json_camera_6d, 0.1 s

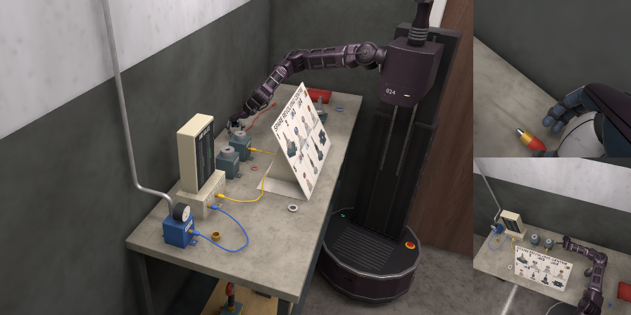R -4 -102 1711, -4 91 41, -95 -16 26, 27, tips 13 20 104, 20 59 105, 5 59 105, -8 34 56, -18 33 50. Base. Camera 878, 1 -84 -54
{"arm": {"position": [-0.004, -0.102, 1.711], "rotation": [-0.301, 0.376, -0.876, -0.953, -0.160, 0.259], "gripper": 0.027, "thumb": [0.013, 0.020, 0.104], "index": [0.020, 0.059, 0.105], "middle": [0.005, 0.059, 0.105], "ring": [-0.008, 0.034, 0.056], "little": [-0.018, 0.033, 0.050]}, "base": [0.000, 0.000, 0.000]}

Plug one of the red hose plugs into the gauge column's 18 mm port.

{"arm": {"position": [-0.005, -0.087, 1.717], "rotation": [-0.303, 0.372, -0.877, -0.952, -0.161, 0.261], "gripper": 0.027, "thumb": [0.013, 0.019, 0.105], "index": [0.020, 0.059, 0.105], "middle": [0.005, 0.059, 0.105], "ring": [-0.008, 0.034, 0.056], "little": [-0.018, 0.033, 0.050]}, "base": [0.000, 0.000, 0.000]}
